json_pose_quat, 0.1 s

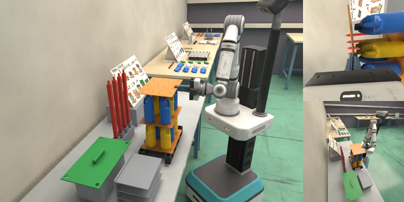R 460 -19 395, 64 -77 0, 0 0 -100, 2. Base. Camera 1151 886 868, -45 -78 -43, -85 52 -5
{"arm": {"position": [0.460, -0.019, 0.395], "rotation": [0.240, -0.241, 0.664, -0.666], "gripper": 0.002}, "base": [0.000, 0.000, 0.000]}

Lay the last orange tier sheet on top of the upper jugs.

{"arm": {"position": [0.460, -0.019, 0.393], "rotation": [0.240, -0.241, 0.663, -0.666], "gripper": 0.000}}
